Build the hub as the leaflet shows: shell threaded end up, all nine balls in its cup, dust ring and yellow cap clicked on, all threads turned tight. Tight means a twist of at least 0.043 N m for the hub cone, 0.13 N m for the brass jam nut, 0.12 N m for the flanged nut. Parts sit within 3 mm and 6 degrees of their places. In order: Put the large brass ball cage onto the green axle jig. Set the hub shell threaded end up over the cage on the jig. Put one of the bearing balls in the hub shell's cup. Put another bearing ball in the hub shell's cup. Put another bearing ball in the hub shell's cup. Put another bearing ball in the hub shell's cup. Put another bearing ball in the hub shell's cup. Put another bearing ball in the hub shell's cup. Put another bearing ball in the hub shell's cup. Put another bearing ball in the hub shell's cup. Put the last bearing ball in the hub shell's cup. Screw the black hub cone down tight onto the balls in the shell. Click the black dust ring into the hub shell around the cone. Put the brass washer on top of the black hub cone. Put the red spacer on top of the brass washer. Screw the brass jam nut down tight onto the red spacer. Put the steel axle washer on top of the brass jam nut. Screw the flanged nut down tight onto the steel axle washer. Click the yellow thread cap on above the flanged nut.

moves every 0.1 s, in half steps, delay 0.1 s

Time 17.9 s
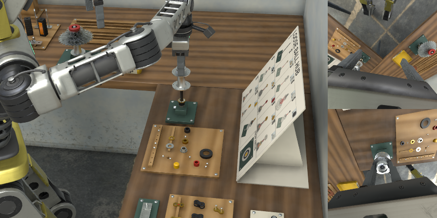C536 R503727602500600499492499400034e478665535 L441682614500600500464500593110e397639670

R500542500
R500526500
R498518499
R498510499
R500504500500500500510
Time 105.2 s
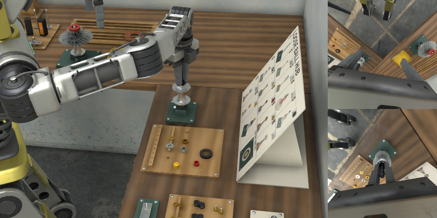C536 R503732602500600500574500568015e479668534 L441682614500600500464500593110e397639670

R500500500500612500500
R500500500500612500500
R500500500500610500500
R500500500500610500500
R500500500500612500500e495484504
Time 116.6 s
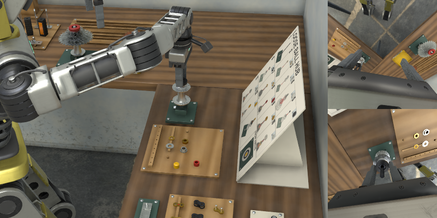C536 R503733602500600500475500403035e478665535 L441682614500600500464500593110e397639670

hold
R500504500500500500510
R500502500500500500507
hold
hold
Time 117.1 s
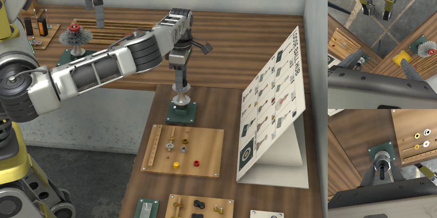C536 R503734602500600500475500403042e478666535 L441682614500600500464500593110e397639670

R500498500
R500490500
R502482501
hold
R500496500
hold
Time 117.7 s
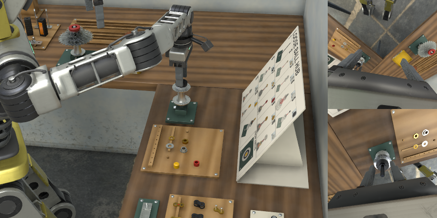C536 R503731602500600500475500403042e478665535 L441682614500600500464500593110e397639670

R500500500500500500479
hold
hold
hold
R500504500
R500512500
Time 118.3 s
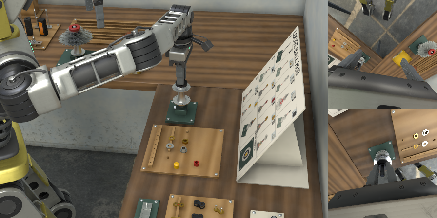C536 R503732602500600500475500403021e478665535 L441682614500600500464500593110e397639670

R500518500
R500520500
R500528500
R500534500
R500538500
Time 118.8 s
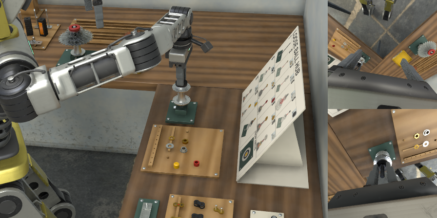C536 R503732602501600500475501403021e478666536 L440682614500600500464500593110e397639670

hold
R500532500
R500520500
R500510500
R500502500
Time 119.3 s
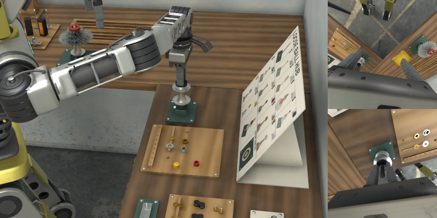C536 R503732602500600500475500403021e478666536 L441683614500600500464500593110e397639670

R498498499
hold
R500498500500500500521
hold
hold
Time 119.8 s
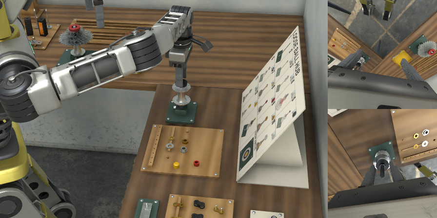C536 R503732602500600500475500403042e478665536 L441682614500600500464500593110e397639670

R500500500
R500504500
R500514500
R500516500
hold
hold
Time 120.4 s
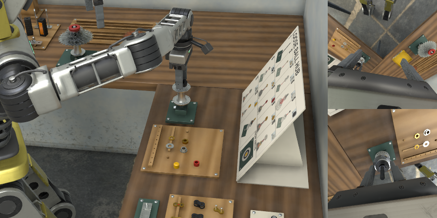C536 R503734602500600500475500403042e478666536 L441682614500600500464500593110e397639670

R500500500500500500484
hold
hold
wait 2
R500496500
R500494500
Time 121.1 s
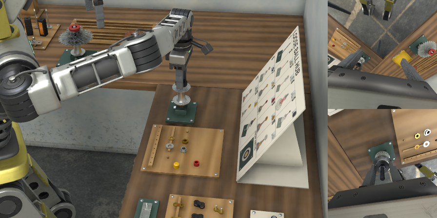C536 R503734602500600500475500403035e478666536 L441682614500600500464500593110e397639670

R500494500
hold
hold
hold
R500496500
R501494498
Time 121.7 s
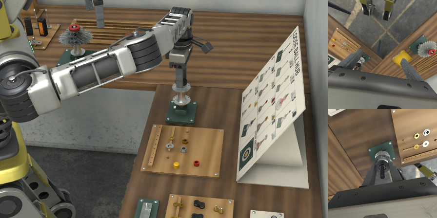C536 R503733602500600500475500403035e478666536 L441682614500600500464500593110e397639670

R503502499
R500510500
hold
R500504500500500500510
R500502500500500500507
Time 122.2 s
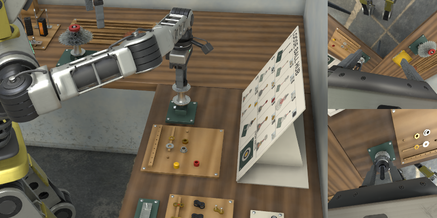C536 R503734602500600500475500403038e478666536 L441682614500600500464500593110e397639670

R500500500
R500490500
R499482502
R499486502
R500496500
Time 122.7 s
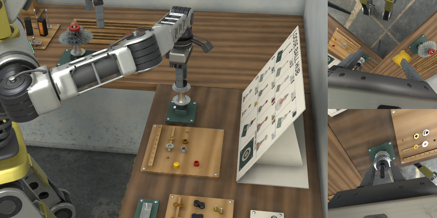C536 R503732602500600500475500403042e478665536 L441682614500600500464500593110e397639670

hold
R500500500500500500479
R500500500
hold
hold
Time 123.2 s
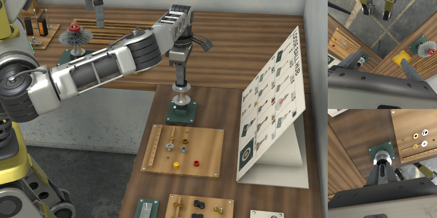C536 R503731602500600500475500403021e478665536 L441682614500600500464500593110e397639670

R500502500
R500508500
R500516500
R500520500
R500528500500500500500
R500534500
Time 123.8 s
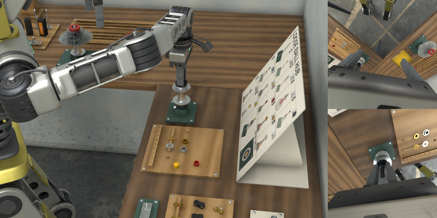C536 R503732602500600500475500403021e478666536 L440682614500600500464500593110e397639670

R500540500
R500542500
R500538500
R500528500
R500516500
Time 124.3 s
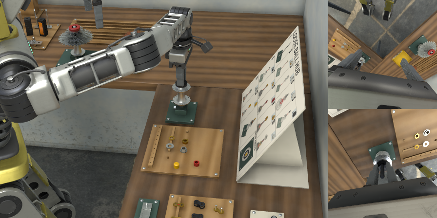C536 R503733602501600500475500403021e478666536 L440682614500600500464500593110e397639670

R500506500
R500496500
hold
R500496500500500500521
hold
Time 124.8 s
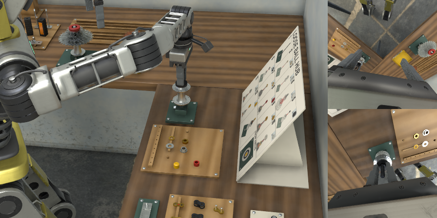C536 R503732602500600500475500403021e478666536 L441682614500600500464500593110e397639670

hold
hold
hold
R500508500
R500516500
R498514499
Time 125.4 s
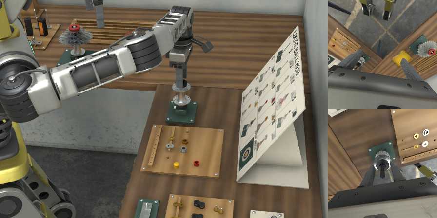C536 R503733602500600500475500403042e478666536 L441682614500600500464500593110e397639670

hold
R500500500
hold
R500500500500500500484
hold
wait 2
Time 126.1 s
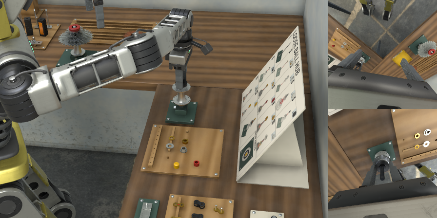C536 R503734602500600500475500403035e478667536 L441682614500600500464500593110e397639670

R502498501
R502494501
R500492500
hold
hold
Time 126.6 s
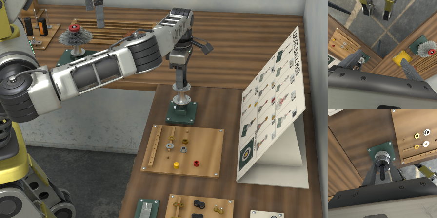C536 R503734602500600499475499403035e478666536 L441682614500600500464500593110e397639670

hold
R500498500
R500500500501500498510
hold
R500502500500500500500
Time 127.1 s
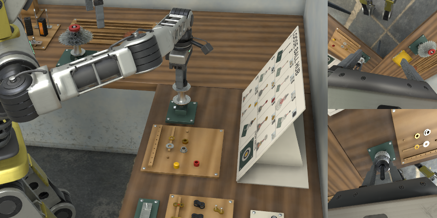C536 R503734602500600500475500403045e478666535 L441682614500600500464500593110e397639670

hold
R498500499
R492486502500492500500
R482474504500482500500
R463472505500460500500
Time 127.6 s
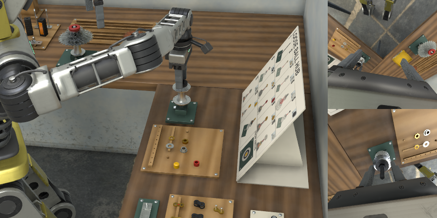C536 R503733602500600500477500403045e478666535 L441682614500600500464500593110e397639670

R450478500500438500500
R459500479500426500500
R478522458499422502483
R492540441499422502500
R500550429500422500500e516514434
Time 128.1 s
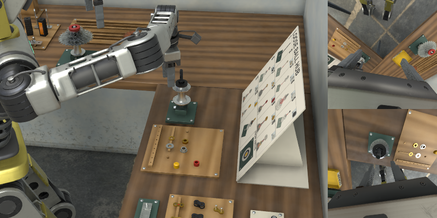C536 R493731598500600500533500406034e480663528 L441682614500600500464500593110e397639670

R503556424500422500500
R506554423500424500500
R505554425499430502500
R504552427499440502500
R502544442500462500500
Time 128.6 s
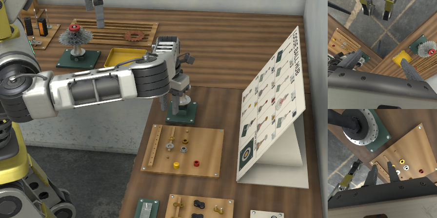C536 R494746576500600500589500455028e483670506 L441682614500600500464500593110e397639670

R504534456500482500500
R502528471
R501524478
R501514489
hold
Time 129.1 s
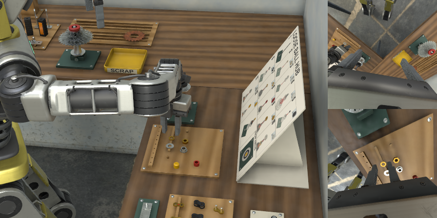C536 R494755566500600500594500467028e483674500 L441682614500600500464500593110e397639670

R500500500
hold
R500500500
R500508500
R500516500
R500518500
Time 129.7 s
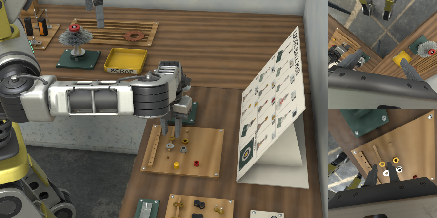C536 R495756566500600500594500467028e483674500 L441682614500600500464500593110e397639670

R500514500
R500508500
hold
hold
R500500500500500500485
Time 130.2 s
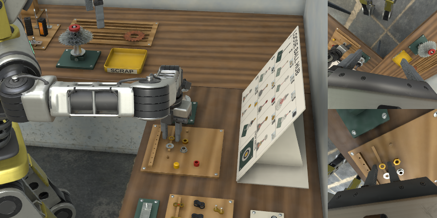C536 R495759566500600500594500467028e483676501 L441682614500600500464500593110e397639670

hold
R500502500
hold
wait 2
R500484500500494500500
R501466503500486500500
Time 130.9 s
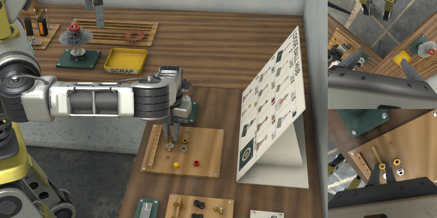C536 R494758566500600500595500468017e483675501 L441683614500600500464500593110e397639670

R502440508500466500500
R504426514500446500500
R507424529500436500500e498464520
R511430547500430500500e499468538
R514432562500428500500
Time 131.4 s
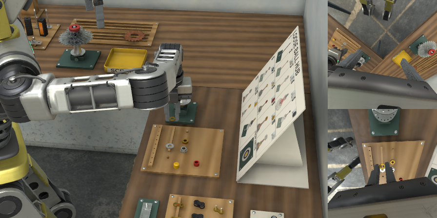C536 R496739573500600500599500517017e483667504 L441682614500600500464500593110e397639670

R517434569500426500500
R519432572500426500500
R518434574500428500500
R518436571500438500500
R516444566500450500500
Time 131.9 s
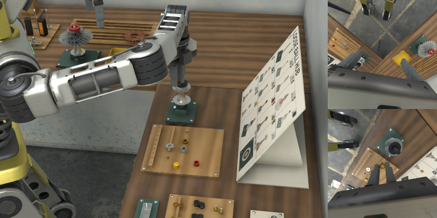C536 R500723590499600500571500570017e482664519 L441682614500600500464500593110e397639670

R513466555501470498500
R509490542501486498500
R507510524
R503520511
R503516504
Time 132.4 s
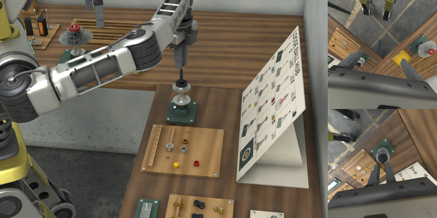C536 R503719602500600500556500583017e478664534 L441682614500600500464500593110e397639670

R502506501
hold
hold
R500508500
R500514500
R501520498
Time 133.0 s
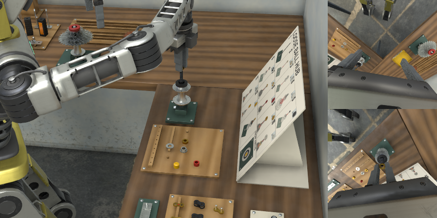C536 R503721602500600500557500583017e478665534 L441682614500600500464500593110e397639670

R501524498
R500534500
R500538500
R500532500
R500524500
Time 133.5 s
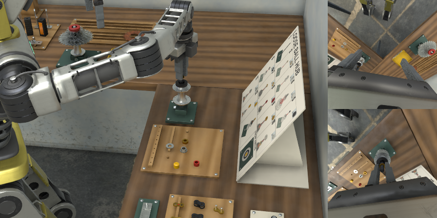C536 R503729602500600500557500583016e479668534 L441682614500600500464500593110e397639670

R500512500
R500504500500500500509
hold
hold
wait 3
R500484500
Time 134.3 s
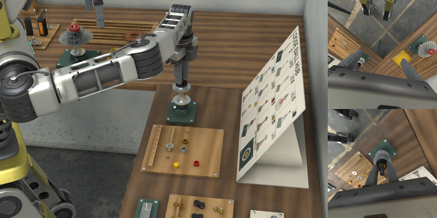C536 R503731602500600500557500582025e479670534 L441682614500600500464500593110e397639670

R500462500
R500436500
R499422493
R503442465500498500500
R509476434500496500500e513476434
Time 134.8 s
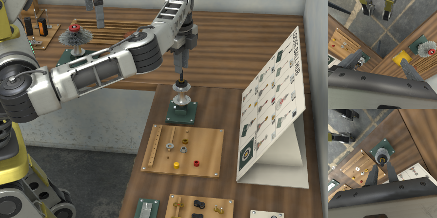C536 R503719601500600500557500582025e478664533 L441682614500600500464500593110e397639670

R513518418
R512548415500496500500
R511562415
R511562415499496502500
R512562415499496502500
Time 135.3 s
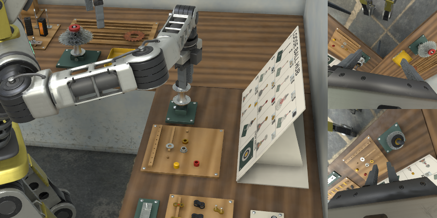C536 R506725578500600501554499584025e483666508 L441682614500600500464500593110e397639670

R512562415500496500500
R512560417500496500500
R510560416
R512562417498496499500
R511560419e485520444
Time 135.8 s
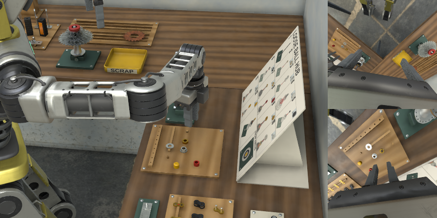C536 R509741557500600500551500586025e481672492 L441682614500600500464500593110e397639670

R510552428500498500500e484516450
R508544440e486516460
R506536460e489514474
R504526477e495508488
R501512489
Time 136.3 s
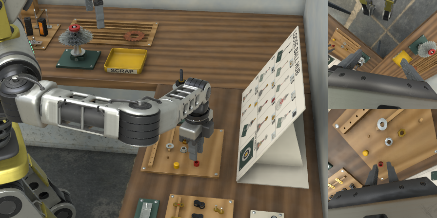C536 R512755539500600500549500587025e477677480 L441683614500600500464500593110e397639670

hold
hold
R499510502
R499518502
R500520500
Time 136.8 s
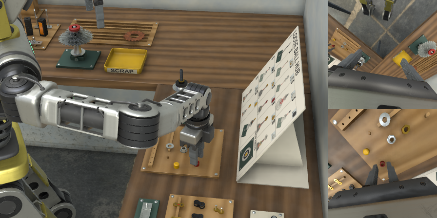C536 R511757539500600500549500587025e478678480 L441682614500600500464500593110e397639670

R502516501
R500510500
R500504500
hold
R500500500500500500487
